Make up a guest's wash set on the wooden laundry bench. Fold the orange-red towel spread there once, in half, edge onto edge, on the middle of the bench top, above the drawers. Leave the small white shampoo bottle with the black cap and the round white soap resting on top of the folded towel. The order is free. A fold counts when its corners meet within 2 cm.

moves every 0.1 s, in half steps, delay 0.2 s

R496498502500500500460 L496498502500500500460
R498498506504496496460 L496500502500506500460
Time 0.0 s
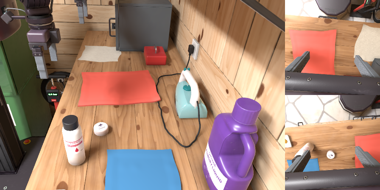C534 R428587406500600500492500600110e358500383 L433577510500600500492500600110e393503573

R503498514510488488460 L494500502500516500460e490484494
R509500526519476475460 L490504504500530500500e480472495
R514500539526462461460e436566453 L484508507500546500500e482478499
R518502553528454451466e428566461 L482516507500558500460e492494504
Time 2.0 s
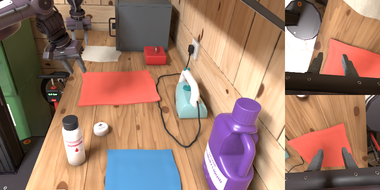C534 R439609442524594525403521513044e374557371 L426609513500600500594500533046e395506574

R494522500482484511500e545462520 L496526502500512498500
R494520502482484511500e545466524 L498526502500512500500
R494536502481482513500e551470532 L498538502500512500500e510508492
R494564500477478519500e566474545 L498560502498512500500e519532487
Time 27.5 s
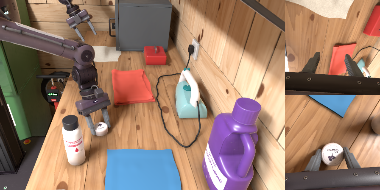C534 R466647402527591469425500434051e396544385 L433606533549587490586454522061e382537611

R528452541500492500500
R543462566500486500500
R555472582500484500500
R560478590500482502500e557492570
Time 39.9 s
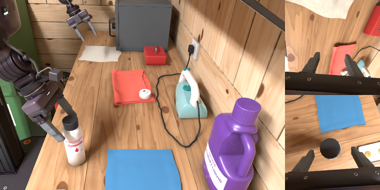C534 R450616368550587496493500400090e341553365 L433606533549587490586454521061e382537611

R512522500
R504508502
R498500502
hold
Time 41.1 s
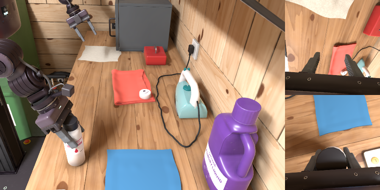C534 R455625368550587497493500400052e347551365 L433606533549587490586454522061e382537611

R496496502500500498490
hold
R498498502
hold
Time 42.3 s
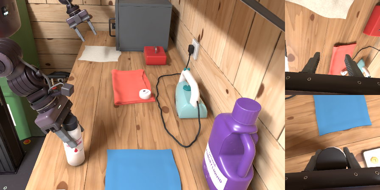C534 R455624368550587497493500400052e347551365 L433606533549587490586454522061e382537611

R510452544
R519464569
R528476589
R532482599
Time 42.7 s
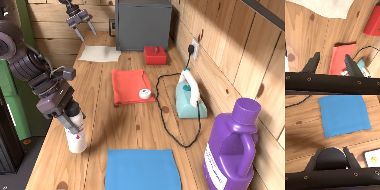C534 R457615375550587497493500400052e348550365 L433606533549587490586454521061e382537611

R532484603
R530486601e575466517
R528488601e579460525
R530488603
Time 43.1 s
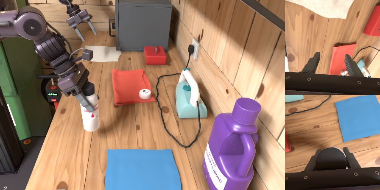C534 R464612396550587497493500400052e361546367 L434606533549587490586454522061e382537611

R530488601
R530490603
R530492603
R530492603
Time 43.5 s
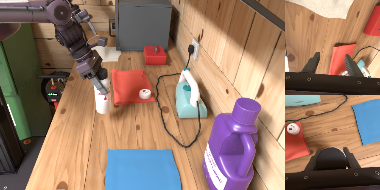C534 R471610418550587497493500400052e378538373 L433606533549587490586454522061e382537611

R530492603e579476569
R530492601e575476577
R530492601
R530496603
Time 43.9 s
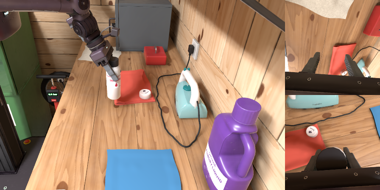C534 R479609441550587497493500400052e395533386 L433606533549587490586454522061e382537611

R530498601
R530500599
R528502599
R528508597
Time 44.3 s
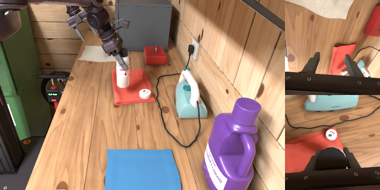C534 R486609463550587497493500400052e409531404 L433607534549587490586454522061e382537611

R523522581
R516534561e521520573
R509538532
R502534510
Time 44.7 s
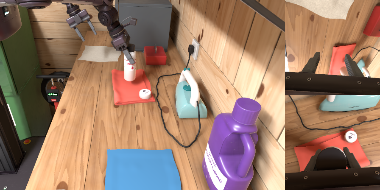C534 R492614483549587496493500400052e417533424 L433607534549587490586454522061e382537611

R498528496
R498518496
R498510496
R496504498
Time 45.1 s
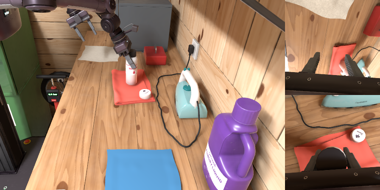C534 R494621486550587497493500400052e419537430 L433606534549587490586454522061e382537611

hold
hold
hold
hold
hold
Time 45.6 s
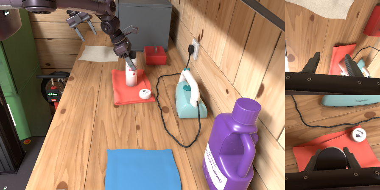C534 R494623486550587497493500400052e419538430 L433606534549587490586454522061e382537611

R498498496
hold
R496498496
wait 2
R498498498500500500533
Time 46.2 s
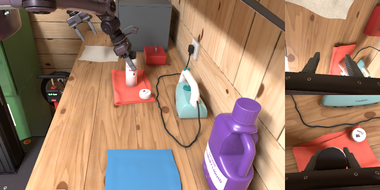C534 R494623486550587497493500400052e419538430 L433606534549587490586454522061e382537611

hold
hold
hold
hold
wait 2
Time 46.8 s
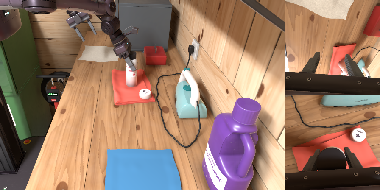C534 R494623486550587497493500400064e419538430 L433606534549587490586454522061e382537611

hold
R496498498
R492490498
R486478499
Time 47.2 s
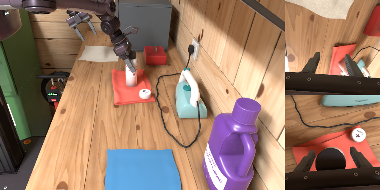C534 R494623486550587497493500400085e419538430 L433606534549587490586454522061e382537611

R476462501
R468450501
R466446499
R466444499
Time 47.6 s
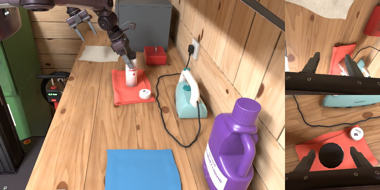C534 R490617486550587497493500400085e419536428 L433607534549587490586454522061e382537611

R466444501
R466444503e492468498
R464442501e486450501
R462438502e482444501
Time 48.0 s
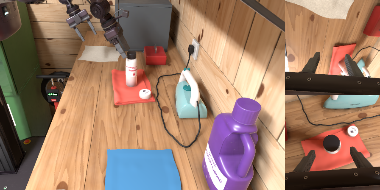C534 R483605487550587497493500400085e417530424 L433606534549587490586454522061e382537611

R460434500e478442501
R462436500e474440505
R470450501e474446507
R478466501e480460509
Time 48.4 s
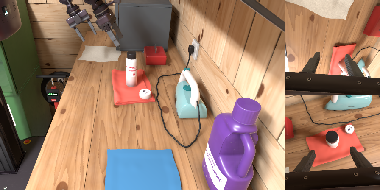C534 R475591487550586497493500400085e412517423 L433606534549587490586454522061e382537611

Re490480506
R496496498
hold
hold
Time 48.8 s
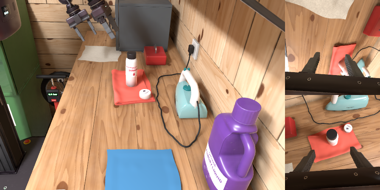C534 R471585487550587497493500400085e408508424 L433606534549587490586454522061e382537611

hold
hold
hold
hold
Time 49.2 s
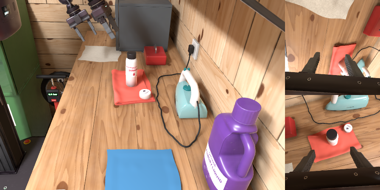C534 R472585487550587497493500400085e408508424 L433606534549587490586454522061e382537611

hold
R498498498
hold
hold
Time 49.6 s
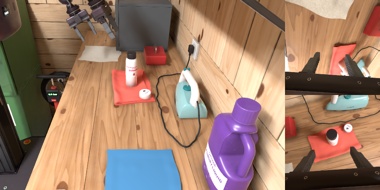C534 R472585487550587497493500400085e408508424 L433606534549587490586454522061e382537611

hold
hold
hold
hold
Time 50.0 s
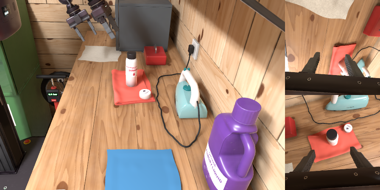C534 R472585487550587497493500400085e408508424 L433606534549587490586454522061e382537611

done
